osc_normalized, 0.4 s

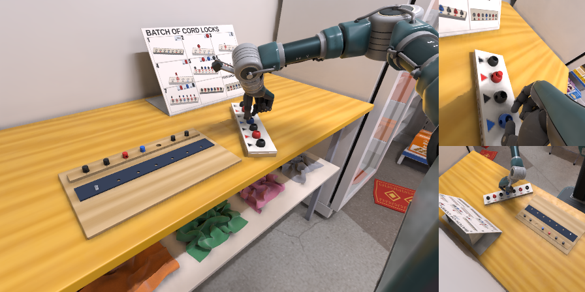R 542 -335 35, 0 0 -100, 18 -98 0, 6, tips 17 31 106, 18 62 108, 7 43 72, -10 40 65, -22 39 59. Base. Camera 138 249 367, 57 -62 -53, -71 -70 4

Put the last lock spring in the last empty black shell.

[-0.001, 0.057, 0.122, -0.004, -0.010, 0.027, 0.88, 0.000, 0.000, 0.000, 0.000, 0.000, 0.000, 0.000, 0.000, 0.000, 0.000, 0.000, 0.000, 0.000, 0.000, 0.000, 0.000, 0.000, 0.000]
